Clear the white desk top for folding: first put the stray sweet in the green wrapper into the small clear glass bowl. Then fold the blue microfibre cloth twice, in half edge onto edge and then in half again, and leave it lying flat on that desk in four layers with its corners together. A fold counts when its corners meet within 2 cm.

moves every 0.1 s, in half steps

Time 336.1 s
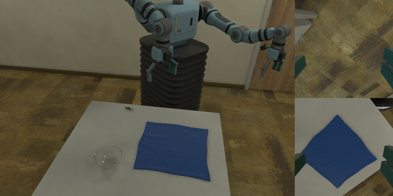C534 R521641489499600501581500558120e484553531 L670659542499600498580501559120e634621587

hold
R500494500 L500496500
R500482500e500484500 L500484500e500484500
R500468500e500468500 L500468500e500468500
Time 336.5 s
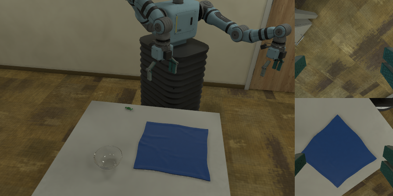C534 R521639489499600501581500559120e484552531 L670656542499600498580501559120e634619587

R500454500e500456500 L500452500e500454500
R499448503e499454503 L499448503e500452500
R501450502e499454503 L498450501e500454500
R500458500e502458499 L500458500e500458500
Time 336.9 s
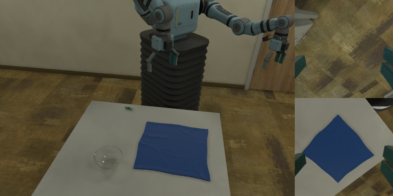C534 R521628489499600500581500558120e484542532 L670646542499600498580502559120e634609587

R500462500e501460497 L500462500e500460500
R500460500e499458498 L500458500e500458500
R500460500e499458498 L500458500e500458500
R500460500e499458498 L500460500e500458500
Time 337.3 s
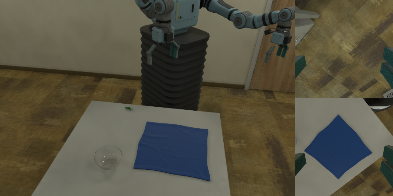C534 R521619489499600501581500558120e484533532 L670637542499600498580501559120e634600587

R499468503e500462496 L501470502e499464503
R499482503e500474496 L501482502e499478503
R500494500
hold
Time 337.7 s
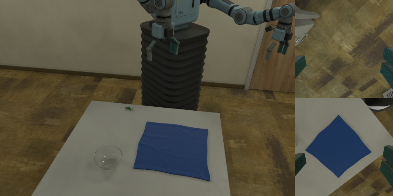C534 R521616489499600501581500558120e484528531 L670634542499600499580502559120e634595587

hold
hold
hold
R496502502
R487512504504496503500
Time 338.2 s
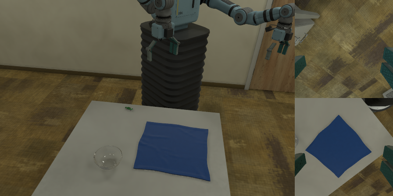C534 R521616489499600501581500558120e484528531 L670634542499600498580502559120e634595587

R469528509507492505500
R447546515509488509500
R428564522511484513500
R416580528514480515500
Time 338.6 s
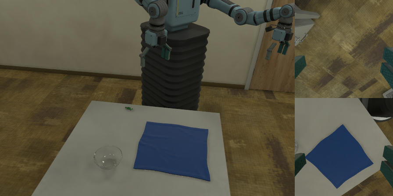C534 R511626492494600507576500565120e475537528 L670634542499600498580502559120e634595587

R410592535515476517500
R409602542513472518500
R415608548511472517500
R422614556508472516500
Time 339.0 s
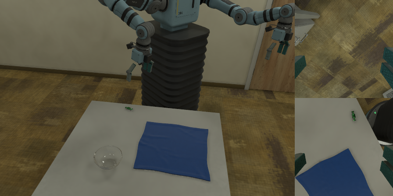C534 R492648501482597514562500579120e459561527 L670634542499600498580502559120e634595587

R433612559505474515500
R446606562503476514500e452628548
R460596564499480512500e461634561
R476582561495486509500
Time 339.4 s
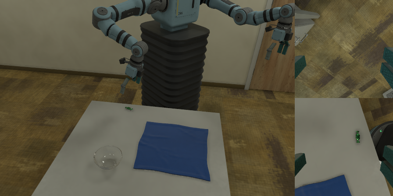C534 R481672514472595513547502588120e448588537 L670634542499600498580502559120e634595587

R483570557494490510500
R491558551493494508500
R497544544494498505500 L500500500
R500532536494498505500
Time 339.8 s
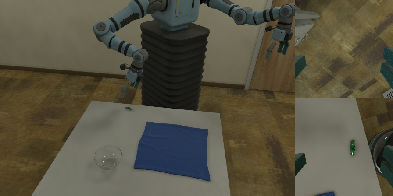C534 R478685524467594507542508590120e446607550 L670634542499600498580502559120e634595587

R501520524
R502508513499500503500
hold
hold
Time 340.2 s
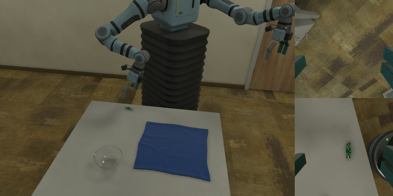C534 R478687528465594505542511590120e447613556 L670634542499600498580502559120e634595587

hold
R500508500498500496492
R499516503498500492468
R498528505498500487500
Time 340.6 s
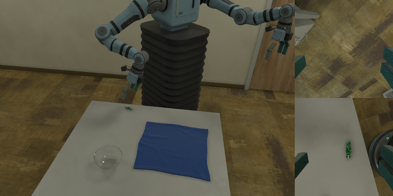C534 R478689528468594505542510590108e446612556 L670634542499600498580502559120e634595587

R500540504498500481460
R497552504497502475470
R497560504496500473475
R497556504496500473500
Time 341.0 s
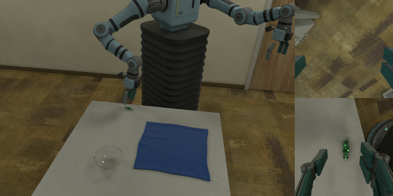C534 R478700528482598503544505590052e444610559 L670634542499600498580502559120e634595587

R499550503497500475492
R499540503496500482500
R499534503496500487500
R501524502497500490500
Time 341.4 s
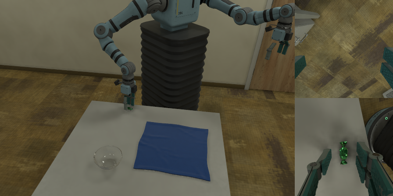C534 R478709529496600501544501590044e444612564 L670634542499600498580502559120e634595587

R501514502499500494500
hold
hold
hold
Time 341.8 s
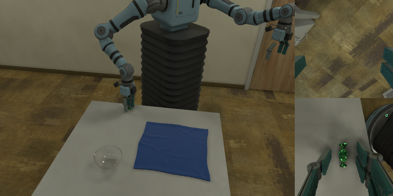C534 R478711529499600501544500590044e444613565 L670634542499600498580501559120e634595587

R500500500500500500466
hold
hold
hold
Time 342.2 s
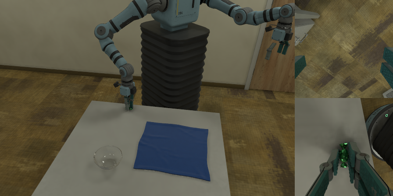C534 R478711529499600501544500590015e444613565 L670634542499600498580501559120e634595587

hold
hold
hold
R500500500500500500490
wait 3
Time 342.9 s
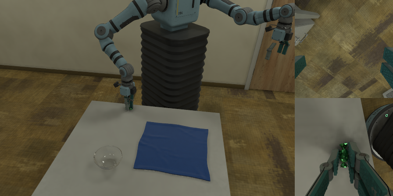C534 R478711529499600501544500590014e444613565 L670634542499600498580502559120e634595587

hold
R500490500498502501500
R499480498497504504500
R500462491495508509500
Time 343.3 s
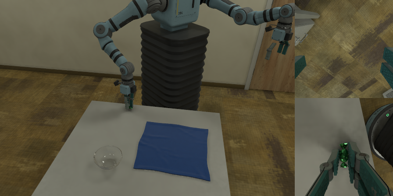C534 R478708529497600499546502589014e443611564 L670634542499600498580501559120e634595587

R499446480494512514500
R496436464493516517500
R493434444492520520500
R490432425489522523500
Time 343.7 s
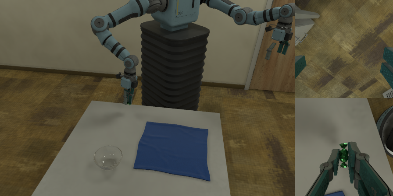C534 R477694519484599494556514582014e443600552 L670634542499600498580501559120e634595587

R487434415489520523500
R486434411487520520500
R487436413488520517500
R489436414488520512500
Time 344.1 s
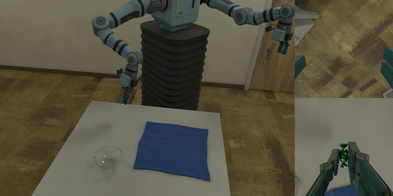C534 R473681500470595491565527571014e446597543 L670634542499600498580501559120e634595587

R490432411490520507500
R489434410489520501500
R489436410488520497500
R488438412486518494500
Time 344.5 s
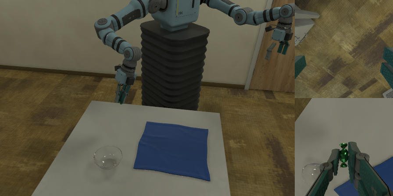C534 R471667481470595490575530559014e451599538 L670634542499600498580501559120e634595587

R487438415484516490500
R487438413481516489500
R488438410480516485500
R490444416476514483500
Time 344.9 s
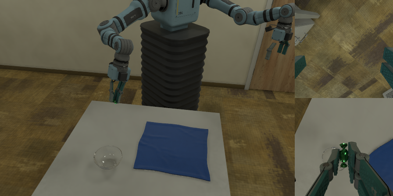C534 R468653463479596483584527546014e456600532 L670634542499600498580501559120e634595587

R487446419473514482500
R486446427473512482500
R485448434475510481500
R486448435474510479500
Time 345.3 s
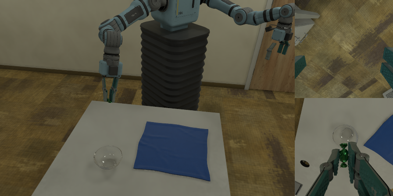C534 R465642448491594468592520535014e459597529 L670634542499600498580502559120e634595587

R488452435474510479500
R490456438475510481500
R492462446478508482500
R494474461483506488500
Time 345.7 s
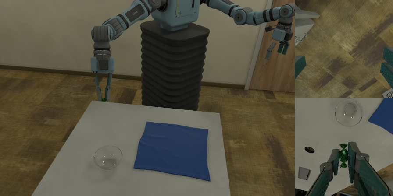C534 R463633436502589454596511526014e462595525 L670634542499600498580501559120e634595587

R496482473488504493500
R497490486
hold
R500498500
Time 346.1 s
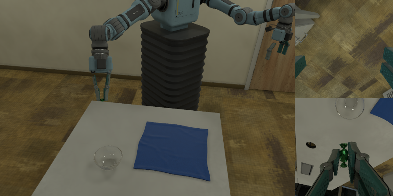C534 R462631433503587451596511525014e463594524 L670634542499600498580501559120e634595587

R500498500
hold
hold
hold
R500506500 L500504500
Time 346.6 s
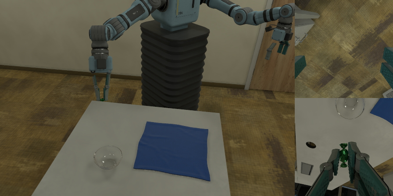C534 R462631433503587451596510525014e463594524 L670634542499600498580501559120e634595587

R500514500e502516499 L501514502e500516500
R501524502e500528500 L501526502e500530500
R501536502e500540500 L500536500e500540500
R500542500e500544500 L500542500e500542500
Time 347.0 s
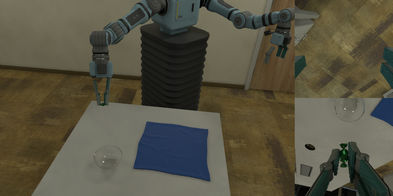C534 R462637433503587451596510525014e463600524 L670640542499600498580502559120e634600587

R500550500e500548500 L500552500e498548501
R500556500e501548502 L500556500e498552501
R501550502e500546500 L500550500e498548501
R501540502e500542500 L500540500e500542500
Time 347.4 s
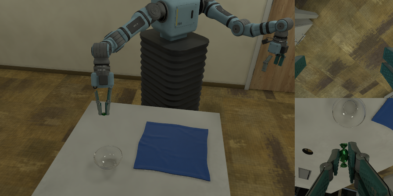C534 R462649433503587451596510525014e463610524 L670651542499600498580501559120e633611587

R499540503e500542500 L501540502e500542500
R500542500e502542499 L501540502e500544500
R500544500e502544499 L500544500e500544500
R500542500e500544500 L500544500e500544500
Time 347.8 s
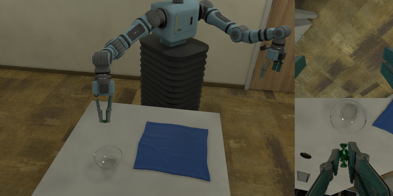C534 R462658433503587451596510525014e464619524 L670661542499600498580502559120e633620587

R500542500e500544500 L500544500e500544500
R501540502e500542500 L500540500e500542500
R501540502e500542500 L498540501e500542500
R500540500e500542500 L499540503e500542500
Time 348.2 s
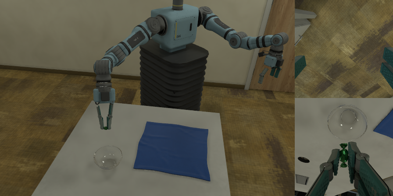C534 R462667433503587451596510525014e463628524 L670670542499600498580502559120e633629587

R500542500e502542499 L501542502e500544500
R500540500e500542500 L500540500e500540500
R501542502e500542500 L500542500e500542500
R501542502e500542500 L500542500e500542500
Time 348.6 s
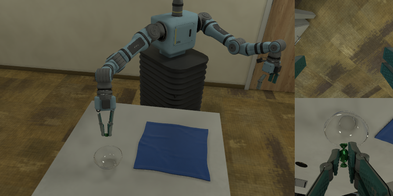C534 R462676433503587451596510525014e463637524 L670679542499600498580501559120e633639587

R500542500e500542500 L501542502e500542500
R500540500e500542500 L500540500e500542500
R500538500e500542500 L500538500e500540500
R498534501e502540499 L500534500e502538499
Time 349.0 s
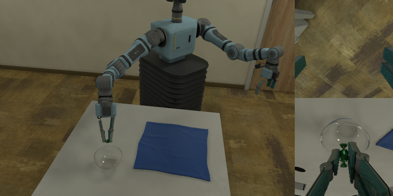C534 R462685433503587451596510525014e463646524 L670687542499600498580501559120e633647587

R500526500e501534497 L501528502e502532499
R501514502e500520500 L500516500e500518500
L500506500
hold
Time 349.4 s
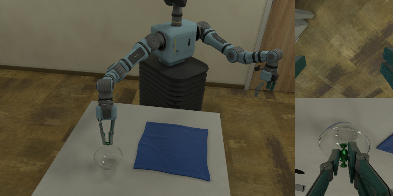C534 R462687433503587451596511525014e463651524 L670690542499600498580501559120e634652587

hold
R500502500
hold
R499502498500502500500
R501506497500506500500
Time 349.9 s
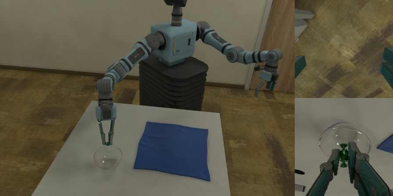C534 R462687433503587451597510524014e464651524 L670690542499600498580501559120e634652587

R504512494502512499500
R505524488501520497500
R505532482501528497500
R505538478501532497500
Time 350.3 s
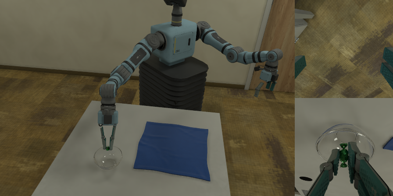C534 R463693430497588452599507508014e469653521 L670690542499600498580501559120e633652587

R506540475501534497500
R507538477502534499500
R506532481500530500500
R505524487498522501500
